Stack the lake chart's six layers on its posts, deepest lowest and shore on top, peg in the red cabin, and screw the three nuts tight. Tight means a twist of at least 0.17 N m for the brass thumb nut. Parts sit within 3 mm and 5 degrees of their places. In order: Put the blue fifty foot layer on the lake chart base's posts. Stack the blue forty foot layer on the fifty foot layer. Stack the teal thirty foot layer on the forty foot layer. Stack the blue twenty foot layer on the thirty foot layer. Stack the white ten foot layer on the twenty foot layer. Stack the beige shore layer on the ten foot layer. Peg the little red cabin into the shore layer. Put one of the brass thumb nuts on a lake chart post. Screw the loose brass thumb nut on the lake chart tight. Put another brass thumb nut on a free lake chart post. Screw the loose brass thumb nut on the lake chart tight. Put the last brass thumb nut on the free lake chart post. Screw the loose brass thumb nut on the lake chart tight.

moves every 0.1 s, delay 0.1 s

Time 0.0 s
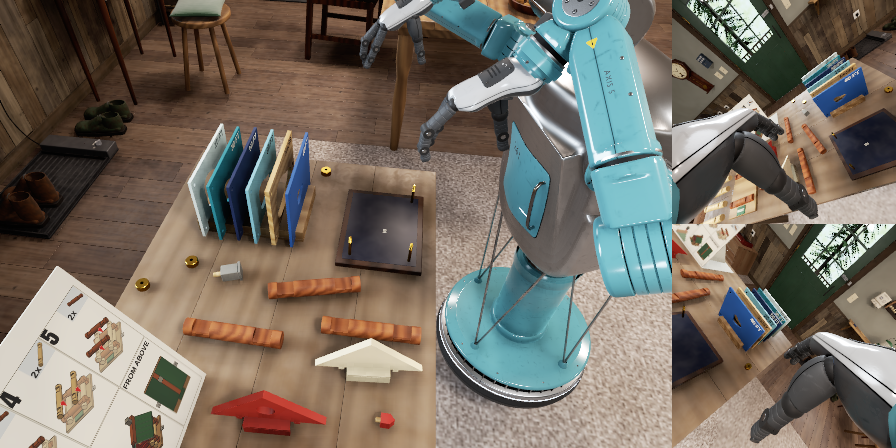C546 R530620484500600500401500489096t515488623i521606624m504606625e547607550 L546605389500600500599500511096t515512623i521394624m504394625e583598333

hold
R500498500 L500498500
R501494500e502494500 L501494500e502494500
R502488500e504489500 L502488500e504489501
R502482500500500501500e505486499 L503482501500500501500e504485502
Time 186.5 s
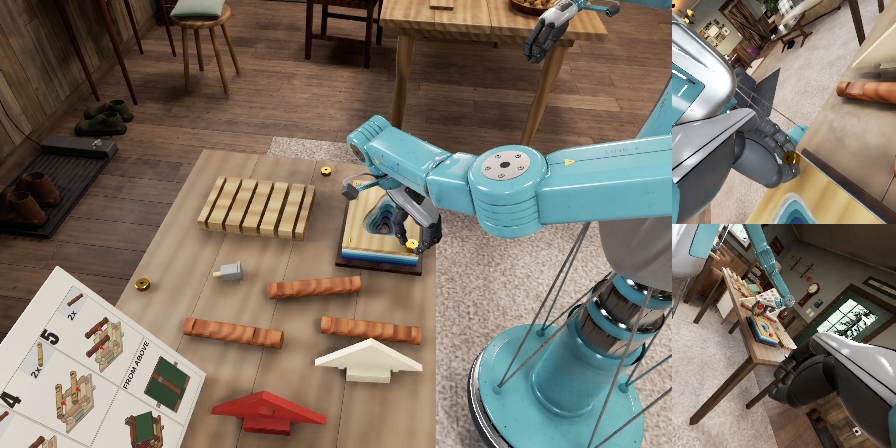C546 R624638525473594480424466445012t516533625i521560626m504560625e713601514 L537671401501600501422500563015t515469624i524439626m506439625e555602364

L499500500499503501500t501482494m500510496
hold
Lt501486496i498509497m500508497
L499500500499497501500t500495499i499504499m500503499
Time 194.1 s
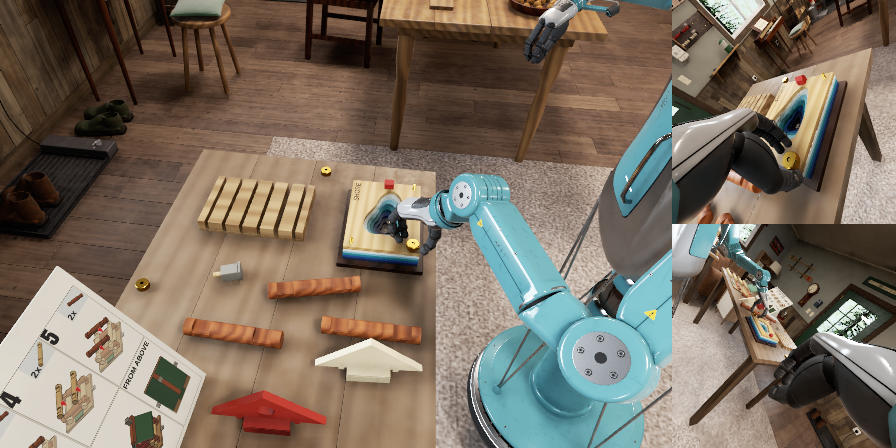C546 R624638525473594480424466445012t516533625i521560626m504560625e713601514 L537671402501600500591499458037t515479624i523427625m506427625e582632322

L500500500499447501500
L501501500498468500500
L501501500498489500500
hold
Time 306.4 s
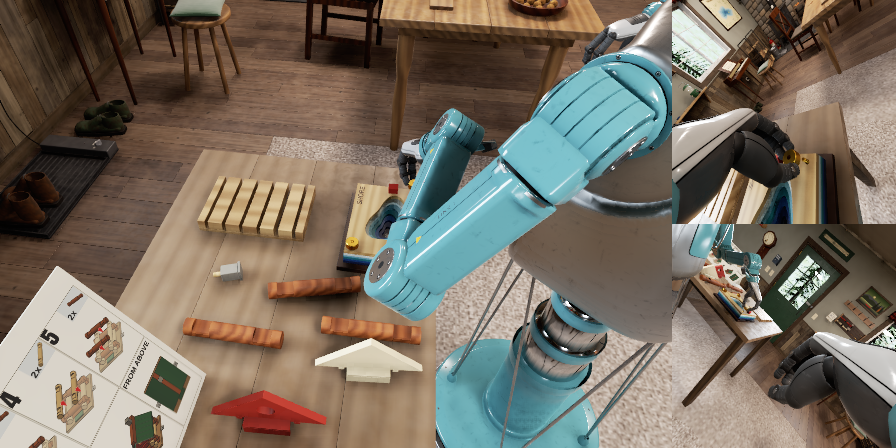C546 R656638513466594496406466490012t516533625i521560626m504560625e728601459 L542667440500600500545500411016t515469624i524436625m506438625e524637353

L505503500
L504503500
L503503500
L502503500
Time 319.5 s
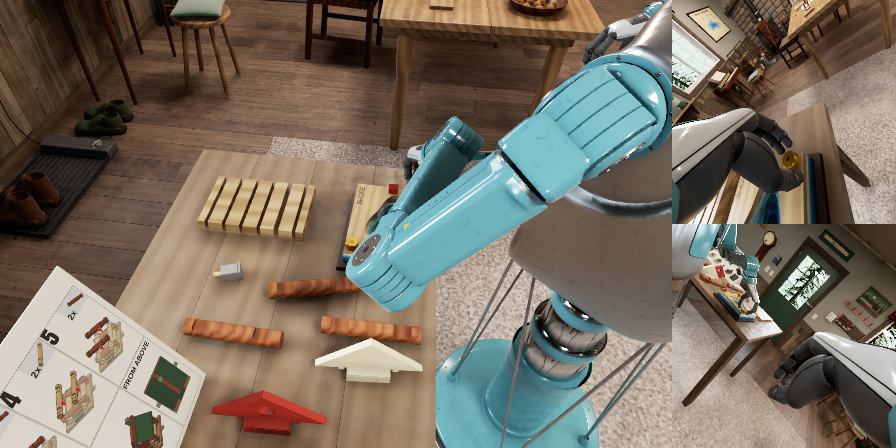C546 R656638513466594496406466490012t516533625i521560626m504560625e728601459 L545670440500600500536500407036t515479624i524428625m507428625e518632353

hold
hold
L500501500499502500500t500496500i499505500m500505500
L500502501499504500500t500490500i499511500m500510500
L499501501500504501500t500489500i500512500m500511500
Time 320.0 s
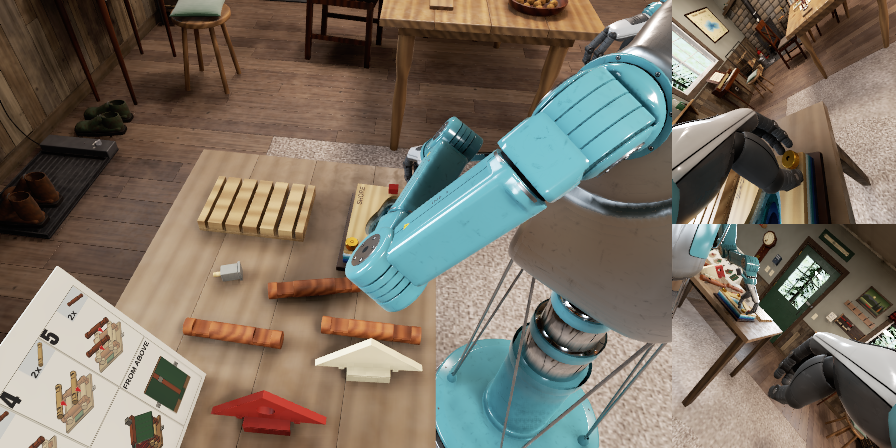C546 R656638513466594496406466490012t516533625i521560626m504560625e728601459 L545671440500600499533499406028t515475624i524432625m507432625e517631354

L500500500500508500500t500490500i500505500m500505500
L500500500500528500500t500501500m499500500
L500501500499548500500t501488496i499506498m499506497
L499500500499554499500t502475490i498514495m499513494
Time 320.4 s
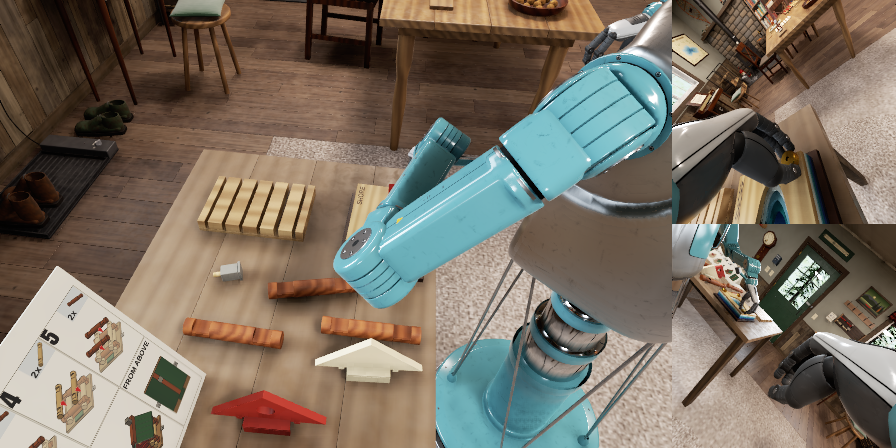C546 R656638513466594496406466490012t516533625i521560626m504560625e728601459 L545671440498600499494499400019t516470624i524437626m506437625e510623352

L500499500500553498500t503467485i497519493m500517492
L500499500500550499500
L500499500500548499500t503468486i496518493m500517492
L500499500500549499500t502470486
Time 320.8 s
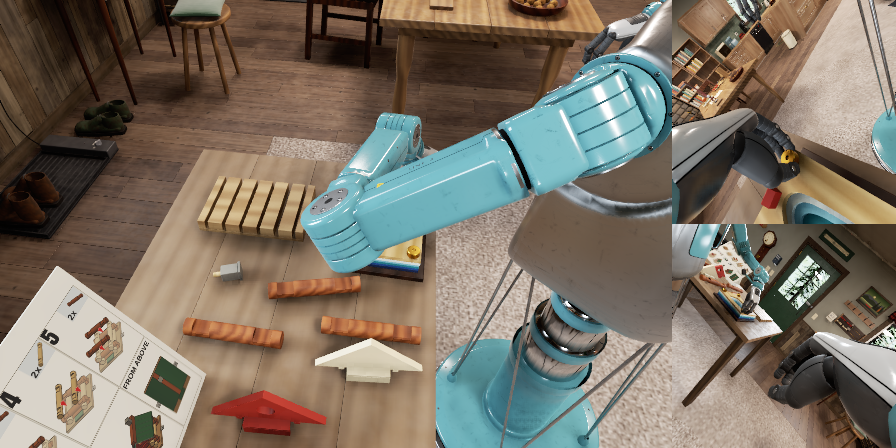C546 R656638513466594496406466490012t516533625i521560626m504560625e728601459 L545671440499600499421499438014t516468624i524438625m507438625e502612360

L500499500499553499500t502471487i497517493m499515493
L500499500499558500500t501473489i497516494m499514494
L501499500500560500500t501476490i498515494m499513494
L501499500500559500500t501477491i497514495e515493553
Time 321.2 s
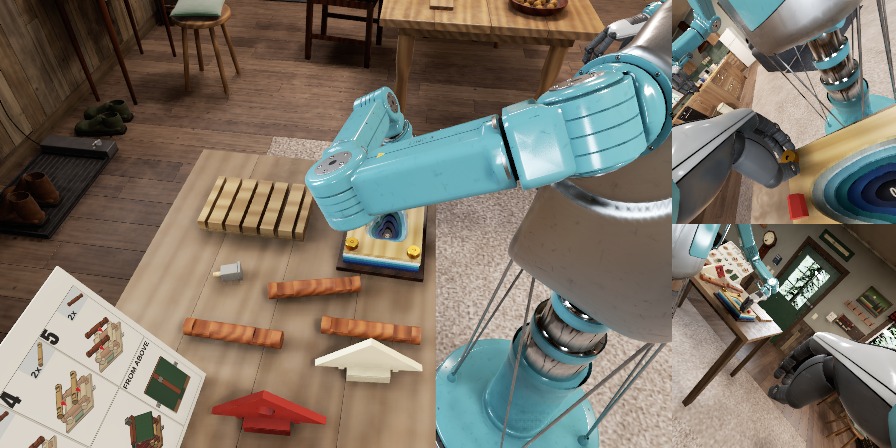C546 R656638513467594496406466490012t516533625i521560626m504560625e728601459 L545671440499600500400499508015t516468624i524438625m507438625e504611379

L501499500499559500500t501478492i497513496m499512495e517488553
L501499500499559500500t501479492i497512496
L501499500500559500500e520489542
L501499500500552500500t501480493i498512496m499511495e517486533
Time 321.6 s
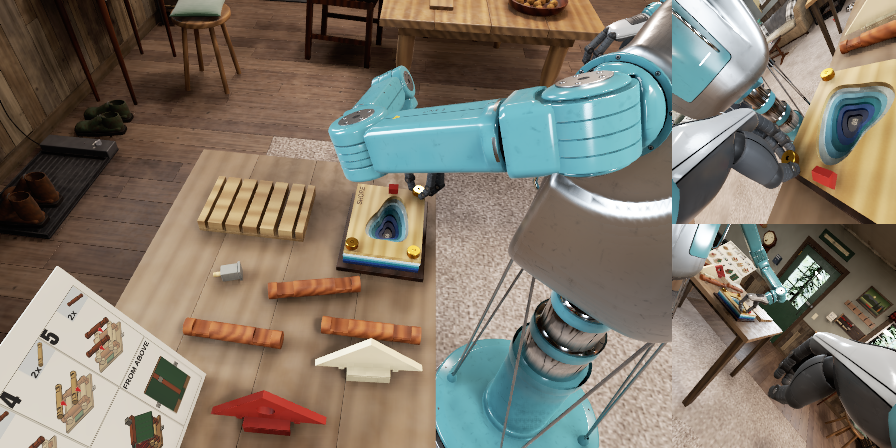C546 R656638513467594496406466490012t516533625i521560626m504560625e728601459 L545671440500600500443500582015t516468624i524439625m506438625e512607399

L500499500500530501500
L500499500500510501500
hold
L500499500500500500500
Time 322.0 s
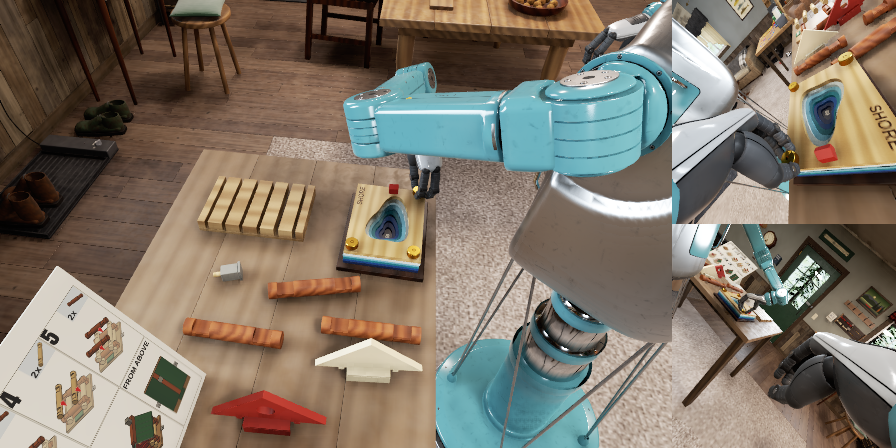C546 R656638513466594496406466490012t516533625i521560626m504560625e728601459 L545671440499600499467500594015t516468624i524439625m505438625e515605404

L500499500500499500500t500487496i498507498m500507497
L500498500501497500500t500497499i500502499m500502499
L500498500501489499500t500501500i500499500m500499500
L500498500501471499500t500501500i500499500m500498500
L500499500500455500500t500502500i500498500m500498500e482504474
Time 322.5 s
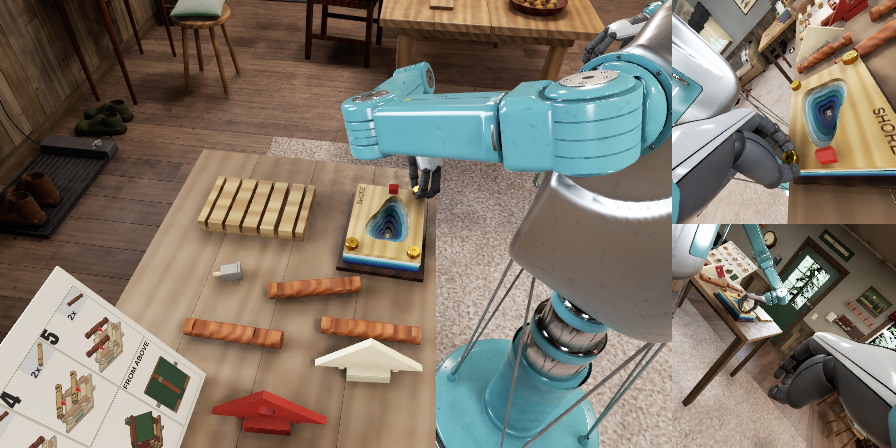C546 R656638513466594496406466490012t516533625i521560626m504560625e728601459 L545671440500600500455500589018t516470624i525437626m505437626e513606400

L500499500500449500500t500502500i500498500m500498500
L500500500500448500500t500507500i499493500m500494500
L499500500500447499500t500508500i499492500m501493500
L499501499501447499500t500506501
